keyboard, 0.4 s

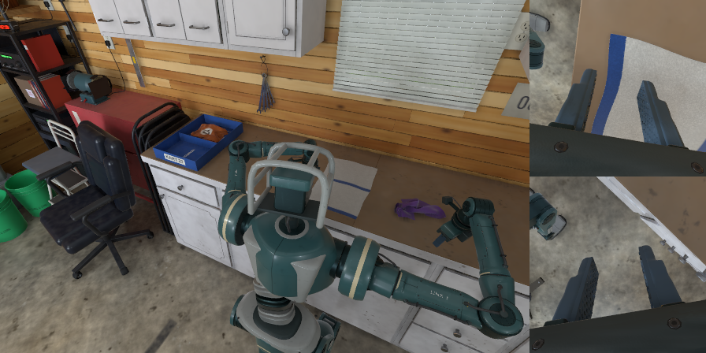R 586 840 644, -8 98 20, 90 -1 43, 40. L 163 883 1012, 2 100 -1, 46 0 89, 40. Base. Camera 984, -3 63 78, 100 5 0

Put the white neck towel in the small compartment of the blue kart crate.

R> a29 f10 w30 q8 j2
